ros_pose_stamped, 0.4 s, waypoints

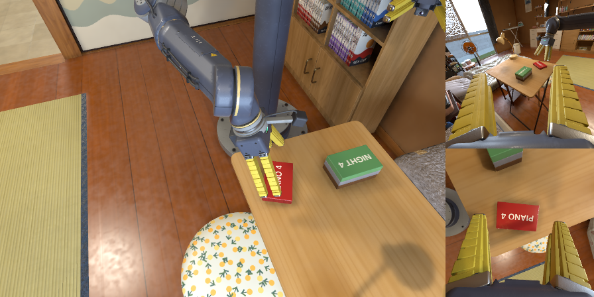R 641 -466 768, 27 30 -91, 77 -64 2, 110. L 557 10 945, 48 -87 -7, -88 -48 -4, 110. Camera 912 -732 1319, -55 28 -79, 49 87 -4
right_pose: {position: {x: 0.6409, y: -0.4655, z: 0.7679}, orientation: {x: -0.884, y: -0.418, z: -0.191, w: 0.081}}
right_gripper: {position: 0.1101}
left_pose: {position: {x: 0.5567, y: 0.0100, z: 0.9447}, orientation: {x: 0.622, y: -0.385, z: 0.594, w: 0.335}}
left_gripper: {position: 0.1101}

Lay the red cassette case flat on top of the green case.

right_pose: {position: {x: 0.6512, y: -0.4435, z: 0.7120}, orientation: {x: -0.883, y: -0.424, z: -0.181, w: 0.087}}
left_pose: {position: {x: 0.5566, y: 0.0102, z: 0.9448}, orientation: {x: 0.622, y: -0.385, z: 0.594, w: 0.335}}
